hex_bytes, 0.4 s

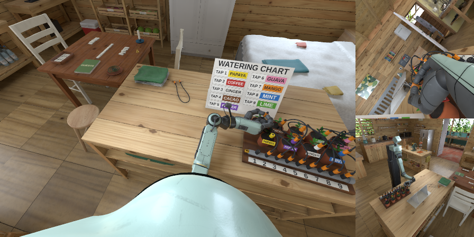R 440 548 446, 84 -6 54, 54 0 -84, 1, tips 22 42 129, 24 69 131, 8 54 76, -14 52 67. Base. Camera 1522, 0 79 61, 100 0 0

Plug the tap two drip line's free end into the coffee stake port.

85F7FB7E1800800800FFF800800800800800800800800800800800800800800800
